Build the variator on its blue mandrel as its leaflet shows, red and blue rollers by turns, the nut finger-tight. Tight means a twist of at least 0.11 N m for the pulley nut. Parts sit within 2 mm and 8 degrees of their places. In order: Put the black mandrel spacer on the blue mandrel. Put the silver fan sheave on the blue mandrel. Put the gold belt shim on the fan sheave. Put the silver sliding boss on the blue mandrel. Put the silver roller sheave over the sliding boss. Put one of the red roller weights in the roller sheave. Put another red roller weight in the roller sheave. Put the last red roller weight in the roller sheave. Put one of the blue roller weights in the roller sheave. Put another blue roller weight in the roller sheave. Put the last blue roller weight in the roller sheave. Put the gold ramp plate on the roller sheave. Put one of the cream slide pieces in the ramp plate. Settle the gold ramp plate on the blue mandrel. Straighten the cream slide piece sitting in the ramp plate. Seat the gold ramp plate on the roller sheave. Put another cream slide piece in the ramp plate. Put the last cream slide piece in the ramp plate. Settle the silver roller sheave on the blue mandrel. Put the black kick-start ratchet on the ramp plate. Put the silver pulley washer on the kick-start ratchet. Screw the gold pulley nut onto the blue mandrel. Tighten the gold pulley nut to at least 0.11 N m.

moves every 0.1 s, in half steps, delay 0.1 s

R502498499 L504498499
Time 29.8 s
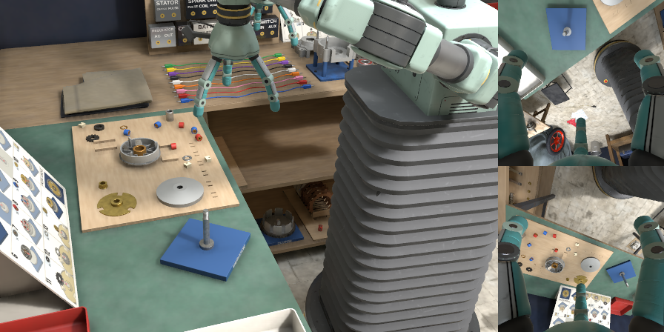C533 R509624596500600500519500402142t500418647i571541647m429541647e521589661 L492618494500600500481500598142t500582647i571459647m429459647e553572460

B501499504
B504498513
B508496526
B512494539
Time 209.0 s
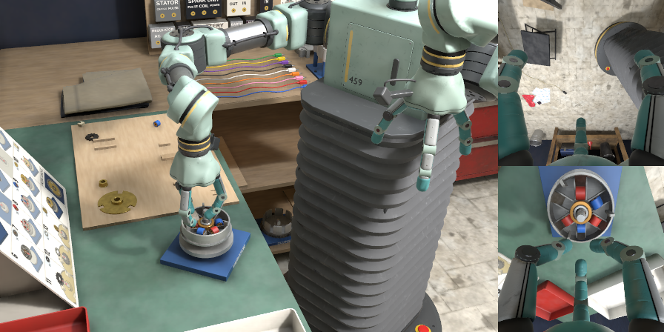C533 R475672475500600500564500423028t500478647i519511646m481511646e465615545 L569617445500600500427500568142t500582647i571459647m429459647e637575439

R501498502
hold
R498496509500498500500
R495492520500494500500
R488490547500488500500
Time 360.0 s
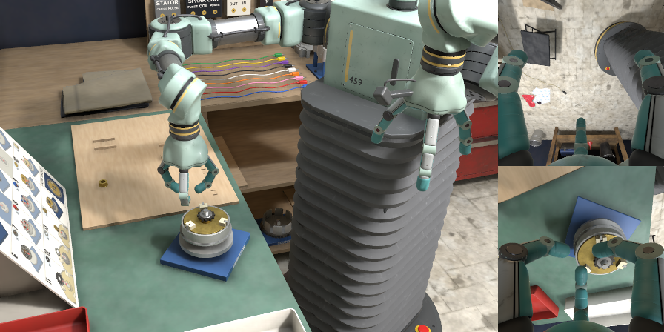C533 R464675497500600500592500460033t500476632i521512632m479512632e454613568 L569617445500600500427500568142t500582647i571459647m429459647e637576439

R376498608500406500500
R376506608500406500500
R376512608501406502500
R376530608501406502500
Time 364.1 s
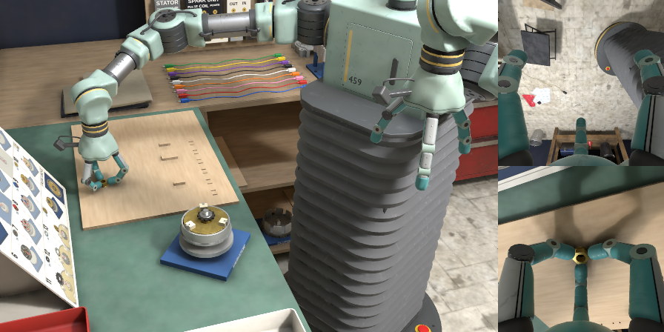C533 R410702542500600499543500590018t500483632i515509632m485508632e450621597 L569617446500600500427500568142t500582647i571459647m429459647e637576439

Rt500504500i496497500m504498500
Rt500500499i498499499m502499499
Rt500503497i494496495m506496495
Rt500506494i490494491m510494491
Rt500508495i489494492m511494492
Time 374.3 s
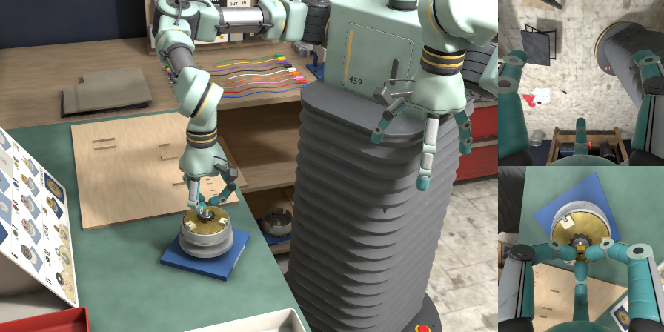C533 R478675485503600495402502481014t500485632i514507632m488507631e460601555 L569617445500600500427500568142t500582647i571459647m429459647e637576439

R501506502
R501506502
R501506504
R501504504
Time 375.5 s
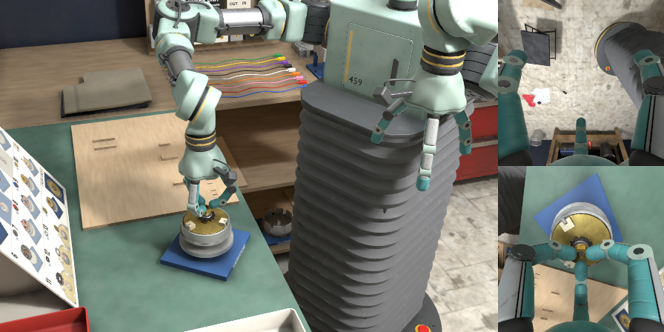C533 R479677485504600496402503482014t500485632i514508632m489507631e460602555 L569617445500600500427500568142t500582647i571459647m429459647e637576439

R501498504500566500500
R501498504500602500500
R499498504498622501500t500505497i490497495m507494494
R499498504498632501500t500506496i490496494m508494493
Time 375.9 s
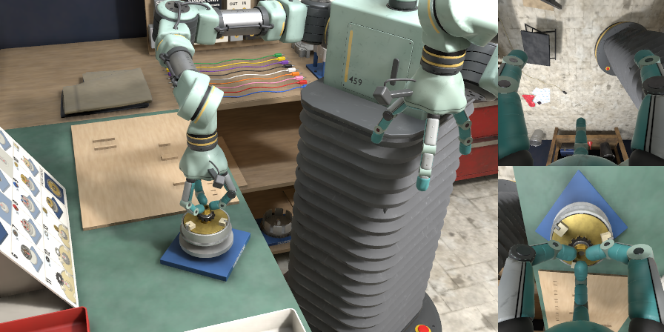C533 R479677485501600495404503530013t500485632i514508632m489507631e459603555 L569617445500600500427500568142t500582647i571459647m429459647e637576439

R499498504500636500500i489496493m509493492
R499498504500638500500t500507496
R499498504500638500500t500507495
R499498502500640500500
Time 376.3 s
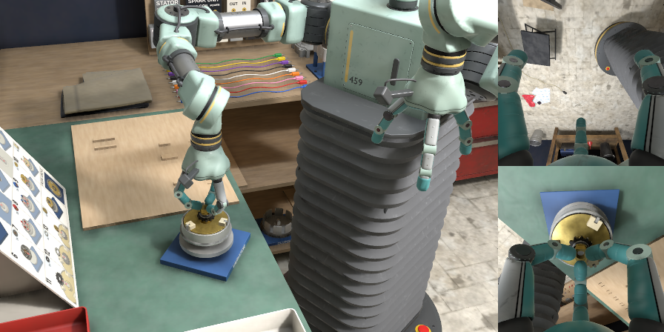C533 R479677485497600495454503589013t500484632i513507632m488506631e460606554 L570617445500600500427500568142t500582647i571459647m429459647e637576439

R499498502500640500500
R497498503500640500500
R497498503500638500500
R497498505500638500500e505532486
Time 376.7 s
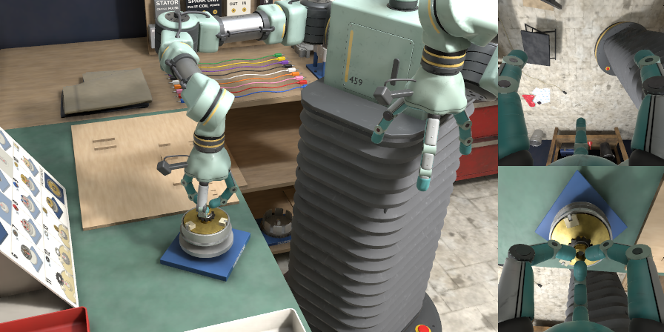C533 R479677485495600499532502595014t500484632i513507632m488506631e460609552 L570617445500600500427500568142t500582647i571459647m429459647e637576439

R497498505500638500500
R497498505500640500500
R495498505500640500500
R495500505500640500500
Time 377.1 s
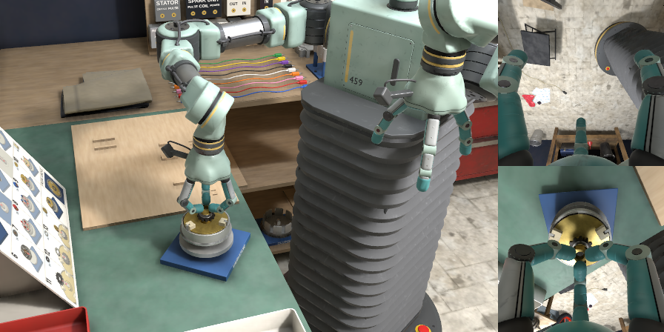C533 R479677485496600503590502543014t500484632i512508632m487506631e461614551 L569617445500600500427500568142t500582647i571459647m429459647e637575439

R495500505500638500500i492496494m511494492
R495500505502638499500
R496500507502640499500
R496500507502640499500
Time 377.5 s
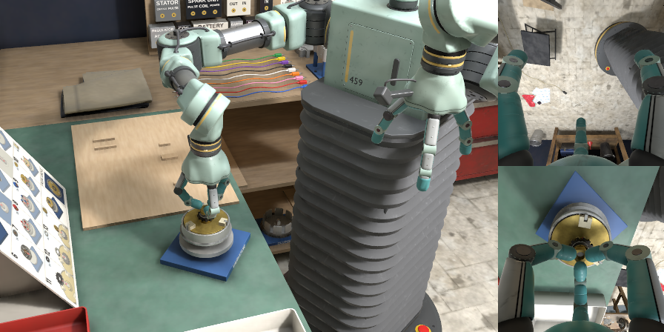C533 R479677485500600506593502465014t500485632i512508632m487507631e462619550 L569617445500600500427500568142t500582647i571459647m429459647e637575439

R498500507500638500500
R498500507500626500500
R498500507500610500500e505540503
R498500507500574500500
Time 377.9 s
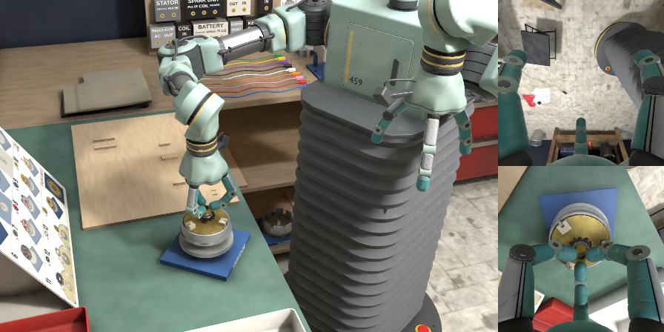C533 R479677485503600504545503411014t500485632i512509632m487507631e462625551 L569617445500600500427500568142t500582647i571459647m429459647e637575439

hold
Rt500506496i492493494m511492491
hold
hold
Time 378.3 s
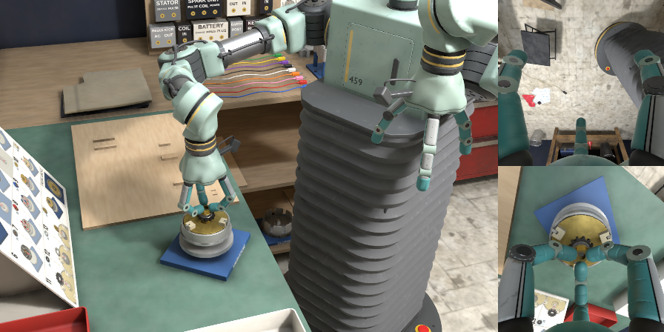C533 R479677485504600504529503404014t500485632i512509632m487507631e462627551 L569617445500600500427500568142t500582647i571459647m429459647e637575439

R499498504
hold
hold
hold
R501498504
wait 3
Rt500506497i493494495m511493491
R500498506500496500500t500503498i496497497m506497496
R500500506499486498500t500499500i500500501m500500501
R500500506499460498500t500498500i501501500m499501500
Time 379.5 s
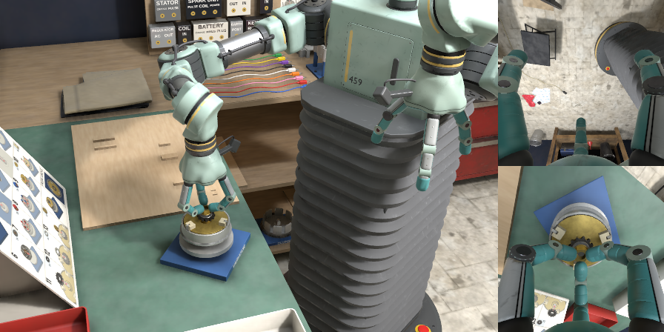C533 R479677485504600504531503405014t500485632i512509632m487507631e462627551 L569617445500600500427500568142t500582647i571459647m429459647e637575439

R500500506500428500500t500496500i503501500m497502500
R500498506500396500500t500495500i504502499m496502499
R501498504500374500500t500495500i505502500m496503500
R502496501500362500500t500497501m496502501
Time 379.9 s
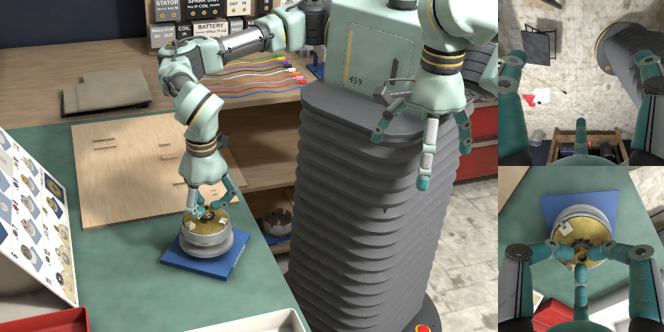C533 R479677485502600506574503432023t500480632i516511631m483509631e462622551 L569617445500600500427500568142t500582647i571459647m429459647e637575439

R502496501500358500500i503501501m498502501
R503496503500358500500t500499501i502500501m499501501
R501498504500358500500
R501496504500358500500
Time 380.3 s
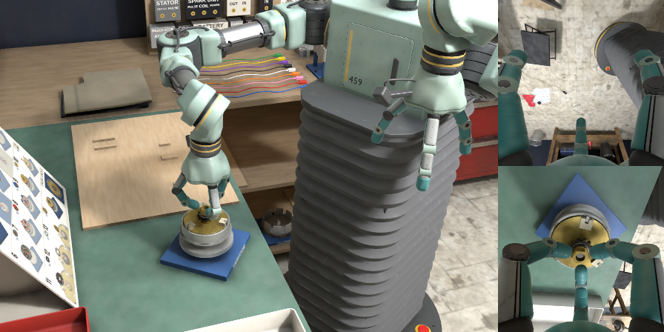C533 R479677485497600505600503509028t500478633i519511633m481511632e462616550 L569617445500600500427500568142t500582647i571459647m429459647e637575439

R501496504500358500500
R501496504500358500500
R501498504500358500500e496484507
R501498504500358500500
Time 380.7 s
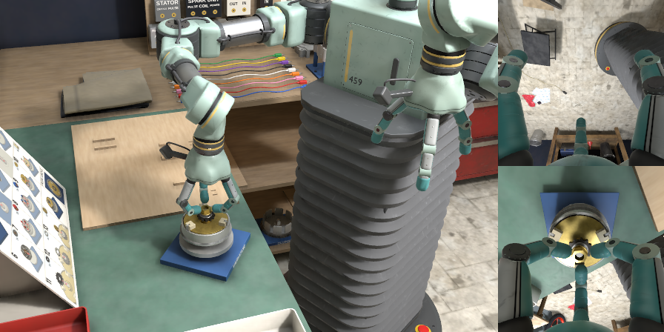C533 R479677485494600501561502579028t500478633i519511633m481511632e461611551 L569617445500600500427500568142t500582647i571459647m429459647e637575439

R499498504500358500500
R499498504500358500500
R499498504500356500500
R499496502500356500500
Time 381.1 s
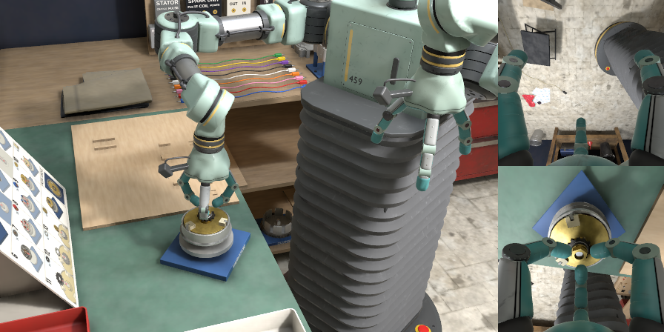C533 R479677485495600497482502598028t500478633i519511633m481511632e460607554 L569617445500600500427500568142t500582647i571459647m429459647e637575439

R499496504500358500500
R501498504500358500500
R501498504499358498500
R501498502499358498500
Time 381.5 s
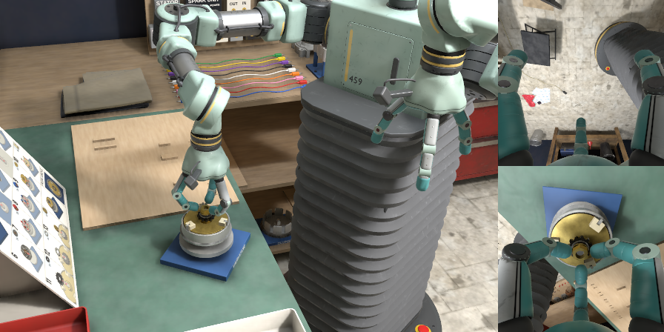C533 R479677485499600495415502553028t500478633i519511633m481511632e459604555 L569617445500600500427500568142t500582647i571459647m429459647e637575439

R498496501500358500500
R499496502500358500500
R501498502500358500500
R501498502500370500500
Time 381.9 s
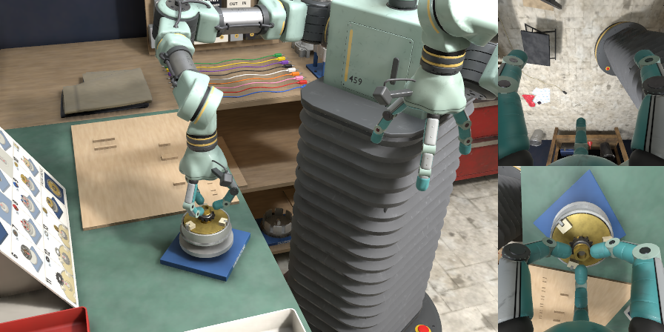C533 R479677485504600496403503474028t500478633i519511633m481511632e460601554 L569617445500600500427500568142t500582647i571459647m429459647e637575439

R501498502500388500500t500505500i496498500m503498500
R501498502500422500500t500506500i496497500m504498500
R501496502500454500500i496497500m504498500
Rt500504500i496497500m504497500
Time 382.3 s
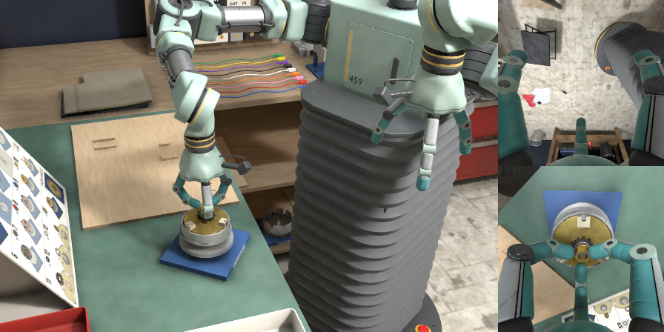C533 R479677485505600499430503429019t500483633i516509633m484509632e461599553 L569617445500600500427500568142t500582647i571459647m429459647e637575439

R499496504500498500500t500504500i498499500m504497500
R501498504500532500500t500504500i500500499m504497500
R501498504500568500500t500504500i500500499m504498500
R501500504500604500500t500500499i498499499m501500500
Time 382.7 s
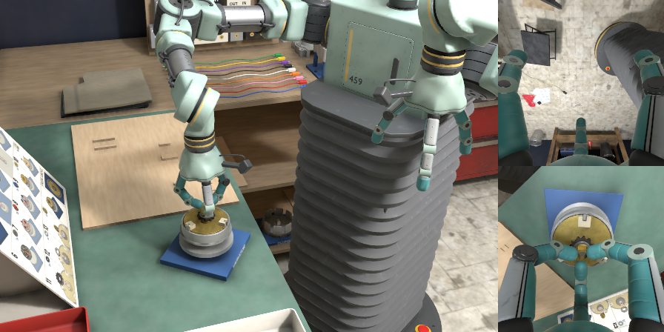C533 R479677485505600498421503439014t500487633i515508633m488508633e461599553 L569617445500600500427500568142t500582647i571459647m429459647e637575439

R501500504498626501500t500503497i494497497m504497497
R501500504498638501500i493496496m504496496e492524510
R501500504498642501500t500505497i492496496m505496496
R499500504499644498500i492496496m506496496
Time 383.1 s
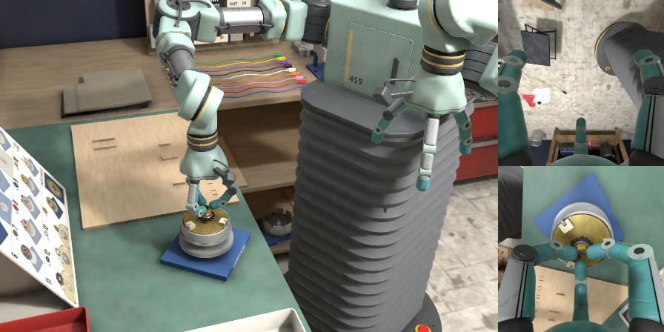C533 R479677485502600495400502509014t500486633i515508633m488506632e460602555 L569617445500600500427500568142t500582647i571459647m429459647e637576439

R499500504499646498500t500506496i491495495m507497495
R499500504499646498500t500507496m508497495
R499500504500646500500t500508495i491494494m509497494
R499500504500646500500
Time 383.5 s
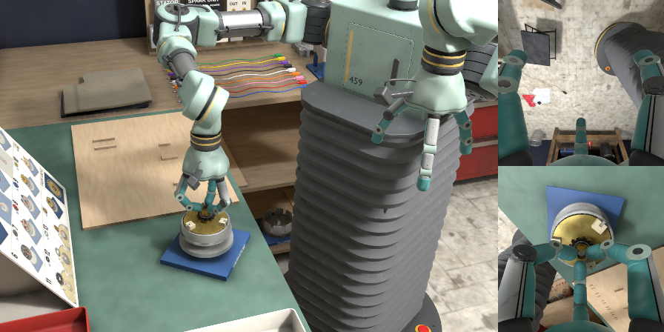C533 R479677485498600495441503581013t500486633i514508633m488506632e460605555 L570617445500600500427500568142t500582647i571459647m429459647e637576439

R499500504500646500500t500509494i490494493m510496493
R499500504500646500500
R498500507500646500500t500510493i489493492m512495492
R498500507502646499500t500511493i488492491
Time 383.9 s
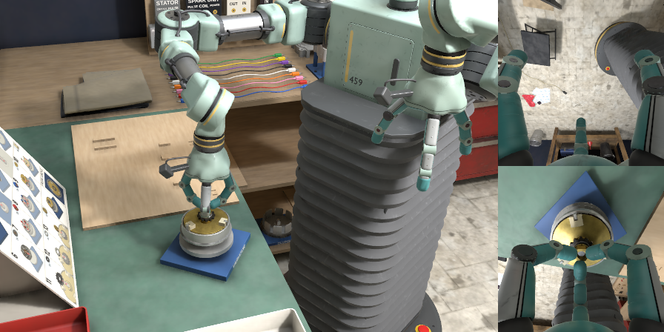C533 R479677485495600498521503598013t500486633i514508633m488506632e460608553 L569617445500600500427500568142t500582647i571459647m429459647e637576439

R498500507502646499500
R498500507502646499500e507536488 Le498500499
R498500507500644500500m513495491
R498500509500644500500
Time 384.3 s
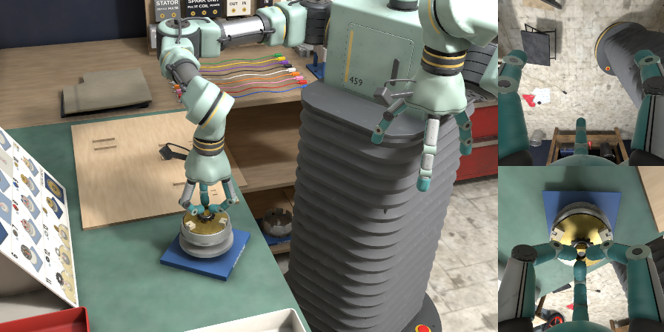C533 R479677484495600503587503550013t500486633i513508633m487506632e461613551 L569617445500600500427500568142t500582647i571459647m429459647e637575439

R498502509500646500500
R500502508502646499500
R500502508501646498500
R500502508499646498500
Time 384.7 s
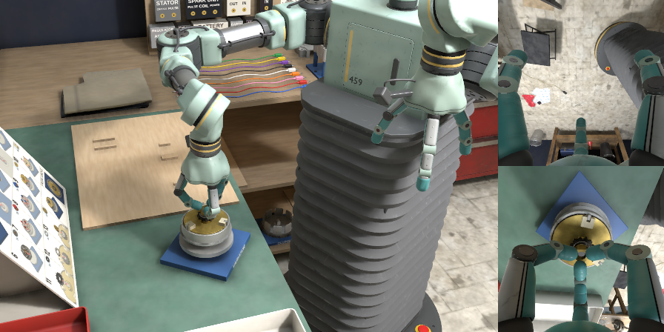C533 R479677485499600505595503468013t500486633i513508633m487506632e462618550 L569617445500600500427500568142t500582647i571459647m429459647e637575439

R500502508499642498500
R500502508502632499500i489490491
R502502508502614499500
R502502508502576499500
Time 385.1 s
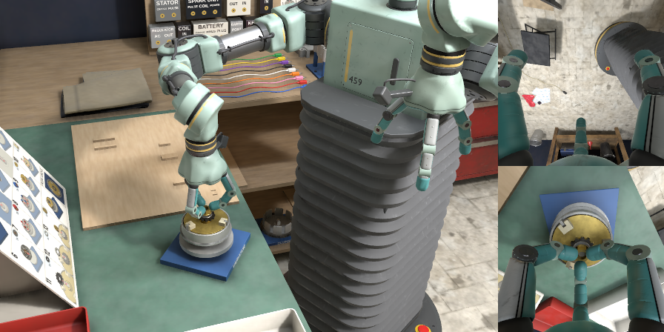C533 R478677485503600504545503411013t500487633i513509633m487507633e462624551 L569617445500600500427500568142t500582647i571459647m429459647e637575439

R502502508499540498500
hold
hold
hold
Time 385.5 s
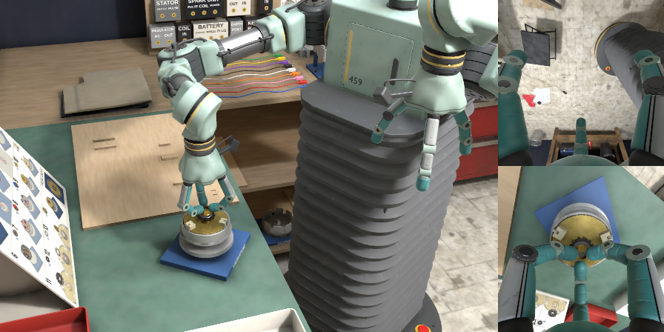C533 R478677485504600503529502404013t500487633i513509633m487507633e462626552 L569617445500600500427500568142t500582647i571459647m429459647e637575439

hold
R501498504500500500500
hold
hold
Ri490489491m514494490
R501498504500500500500
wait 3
R501500504500494500500t500507495i492492494m510496493
R502500506500484500500t500502498i498497498m503499498
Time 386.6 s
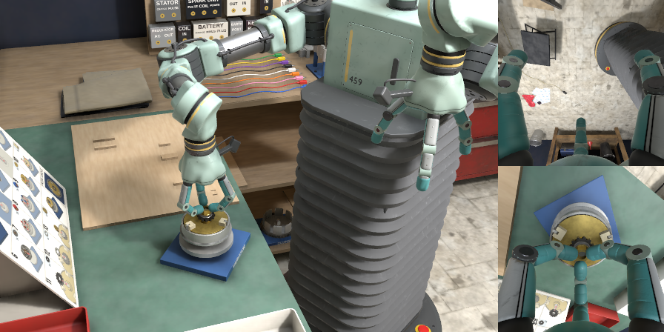C533 R478677485504600503528502404013t500487633i513508633m487507633e462626552 L569617445500600500427500568142t500582647i571459647m429459647e637575439

R502502506502458499500t500499500i501500500m499500500
R502502506502426499500t500497500i502501500m498501500
R502500506502394499500t500496500i504502500m497502500
R501500504500374500500t500494500i505503500m496503500
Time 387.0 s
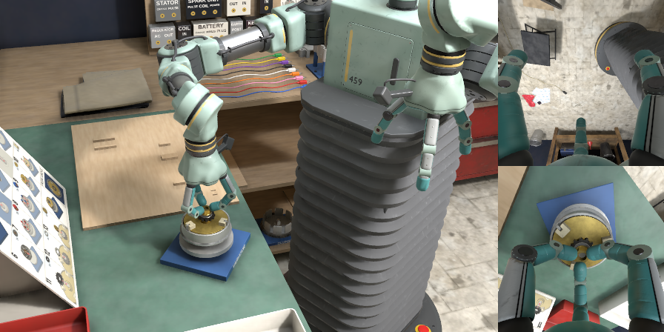C533 R479677485502600505560503420018t500484633i515509633m484507633e462623551 L569617445500600500427500568142t500582647i571459647m429459647e637575439

R503498503500362500500t500494500i507503500m495504500
R503498503500358500500i503501500m496504500
R503496503500358500500
R501496502500358500500m500501500
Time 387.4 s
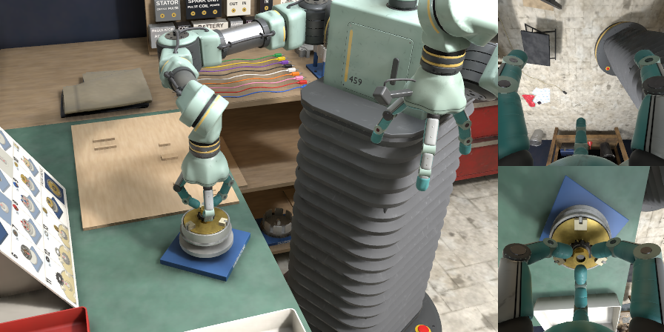C533 R479678485498600506599503488029t500478633i520511633m480512633e462616550 L569617445500600500427500568142t500582647i571459647m429459647e637575439

R499496502500358500500m501499500
R499496504500358500500
R501496504500358500500
R501498504500358500500
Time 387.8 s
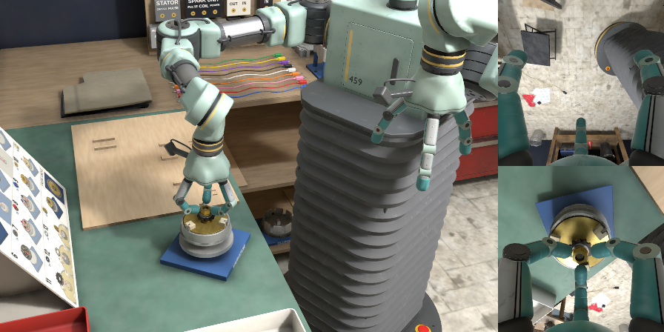C533 R479677485495600502576503565028t500478633i519511633m481511633e461611551 L569617445500600500427500568142t500582647i571459647m429459647e637575439

R501498504500358500500
R501498504500358500500e495484512
R501496504500358500500
R501498504500358500500
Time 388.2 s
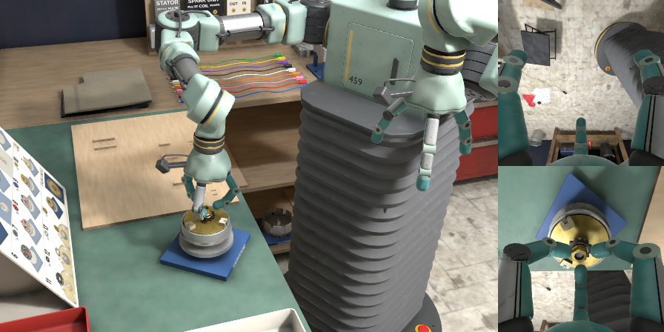C533 R479677485495600498503502600028t500478633i519511633m481511633e460607553 L569617445500600500427500568142t500582647i571459647m429459647e637575439

R499498502500358500500
R499498502500358500500
R499496504500356500500
R499496504500356500500
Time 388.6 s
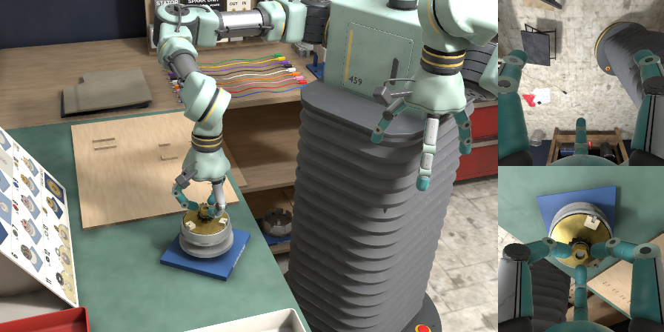C533 R479677485498600495428502570028t500478633i519511633m481511633e460604555 L569617445500600500427500568142t500582647i571459647m429459647e637575439

R499496502500358500500
R501498502500358500500
R501498502500358500500
R501498502500360500500
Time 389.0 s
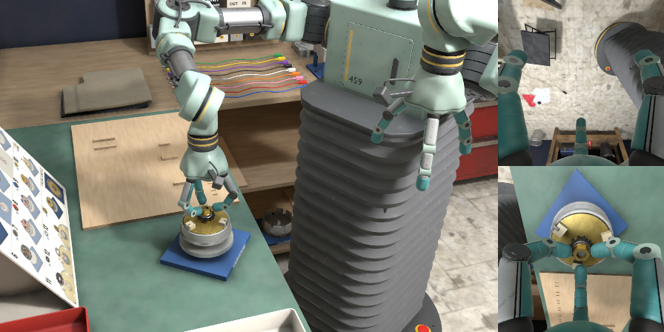C533 R479677485503600495400502494028t500478633i519511633m481511633e460601555 L569617445500600500427500568142t500582647i571459647m429459647e637575439

R501498502500370500500
R501498502500386500500t500504500i496498500m504498500
R499496502500420500500t500505500i495497500m505498500
R499496502500454500500m505498500
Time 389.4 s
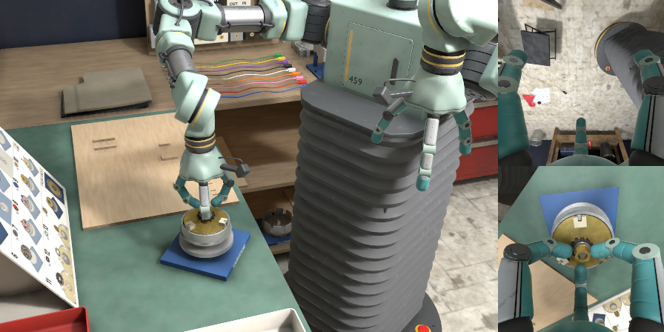C533 R479677485505600498426503433023t500481633i517510633m483510633e461599553 L569617445500600500427500568142t500582647i571459647m429459647e637575439

Rt500504500i495497500m505497500
R501498504500498500500t500504500i499500500m504497500
R501498504500532500500t500504500m504497500
R501500504500568500500t500504500i500500499m505497500
